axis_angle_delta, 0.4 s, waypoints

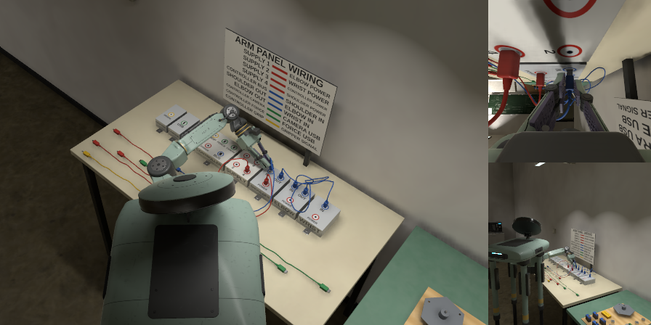R 679 -293 87, -56 -62 -55, 74 -67 1, 15. Base. Camera -662 -54 1586, 66 -7 -74, -5 -100 6

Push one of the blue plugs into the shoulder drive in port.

position: -0.3 -0.3 -1.3; rotation: 0.93 -0.24 -0.28 1.2; gripper: 0.0
base: 0.0 0.0 0.0
